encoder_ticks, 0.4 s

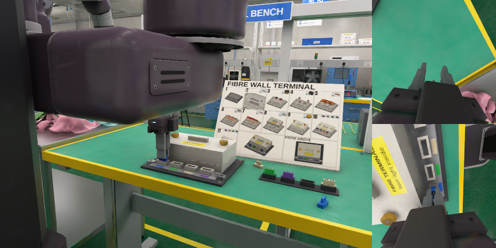R joints -38 55 32 71 0 22 128, 394 74 48, -1 0 -100, -100 0 1, 8. L joints 21 50 28 69 0 32 -164, 490 353 109, 0 0 -100, -59 81 0, 39. Torso joints 802. Base. Camera -259 -345 308, 87 45 -21, 46 -89 2
1614,2675,2412,2852,2049,2304,3507,8,2284,2621,2370,2832,2043,2417,178,39,802,0,0,2048

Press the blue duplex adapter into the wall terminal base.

1614,2702,2412,2835,2049,2295,3507,0,2284,2625,2368,2828,2043,2421,178,39,801,0,0,2048
